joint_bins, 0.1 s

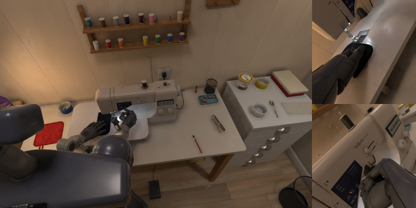R joints 29 -22 -30 119 -44 -25 115, 487 -205 928, 90 36 -24, 37 -93 0, 0, tips 21 44 80, 17 48 125, 6 43 75, -10 40 66, -23 39 60. L joints 34 -13 -58 112 -5 -57 -13, 401 0 790, 20 -6 -98, -84 51 -20, 30, tips 56 -104 74, 27 -144 96, 5 -155 100, -18 -145 97, -39 -123 85. Torso joints 544. Base. Camera -173 -343 1749, 64 -5 -77, -12 -99 -4

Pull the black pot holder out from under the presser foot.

128 128 128 128 128 128 128 0 128 128 128 128 128 128 128 128 128 128 128 128 128 128 128 128 126 132 129 131 128 123 71 128 128 128 128 128 128 128 128 128 128 128 128 128 128 128 128 128 128 128
